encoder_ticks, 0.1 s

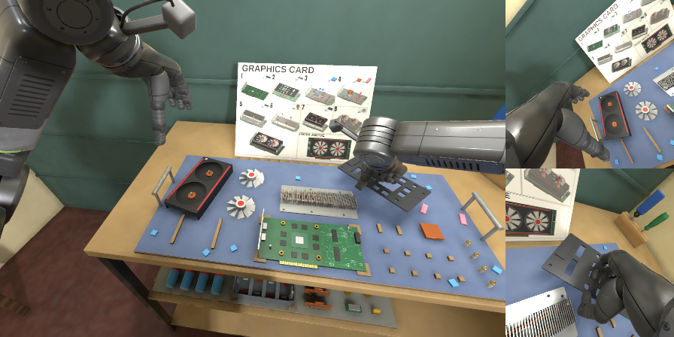R joints 116 29 -123 90 68 -75 113, 607 -217 70, 3 2 -100, 70 -72 1, 16, tips 18 25 107, 17 68 108, 6 45 64, -10 42 57, -22 41 52. L joints 92 41 -41 111 65 -115 51, 488 209 303, 0 0 -100, -100 0 0, 96, tips 15 12 123, 21 -106 124, 4 -106 125, -13 -107 122, -28 -104 102. Torso joints 205. Base. Camera 147 13 516, 73 12 -68, 14 -99 -2
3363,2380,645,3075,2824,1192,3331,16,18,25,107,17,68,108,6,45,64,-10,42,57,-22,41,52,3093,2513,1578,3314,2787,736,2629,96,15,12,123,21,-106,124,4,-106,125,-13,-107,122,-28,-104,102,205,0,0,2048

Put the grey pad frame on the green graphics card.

3374,2428,641,3143,2772,1281,3224,1,19,43,99,20,51,99,6,45,64,-10,43,56,-21,41,53,3091,2514,1577,3315,2786,738,2629,96,15,12,123,21,-106,124,4,-106,125,-13,-107,122,-28,-104,102,206,0,0,2048
